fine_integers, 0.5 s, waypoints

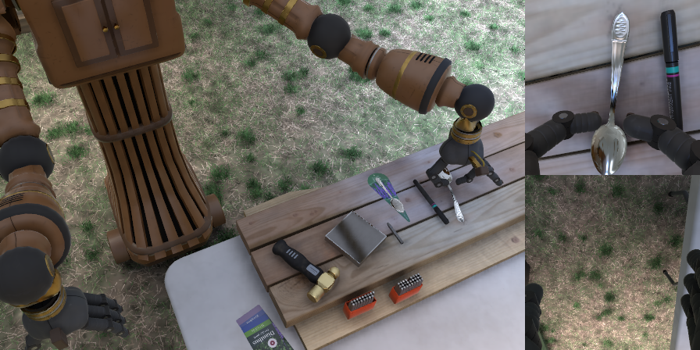R 700 -236 913, 0 0 -100, 0 100 0, 126, tips 0 -75 145, 23 74 147, 0 74 147, -23 74 147. L 657 628 819, 18 0 -98, -30 -95 -5, 17, tips 0 18 129, 23 -102 129, 0 -17 131, -23 -102 129. Camera 1084 -63 1713, -56 26 -79, 41 91 0
69975,-23649,91323,18,-31414,14,12610,0,-7529,14510,2303,7361,14675,0,7361,14675,-2303,7361,14675,65663,62782,81905,-30664,4729,-2707,1707,0,1807,12902,2303,-10237,12924,0,-1670,13089,-2303,-10237,12924

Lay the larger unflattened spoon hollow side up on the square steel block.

69965,-23639,91351,14,-31415,19,12610,0,-7528,14510,2303,7361,14675,0,7361,14675,-2303,7360,14675,65619,63022,79818,-30653,4864,-2704,1670,0,1834,12906,2303,-10168,12976,0,-1680,13082,-2303,-10167,12976
